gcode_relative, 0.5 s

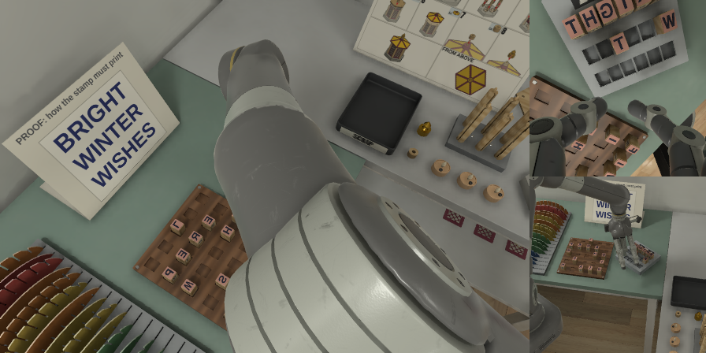R 629 50 74, -3 -6 -100, -51 -86 6, 25, tips 0 -25 176, 30 123 159, 0 23 178, -30 121 160. Camera 310 263 749, 40 -28 -87, -51 -86 5

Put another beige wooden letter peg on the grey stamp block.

G91 G1 X-68.8 Y43.7 Z-8.4 A-0.1 B0.1 C-28.3 S25.3
M100 (index) 0.0 1.8 -0.7
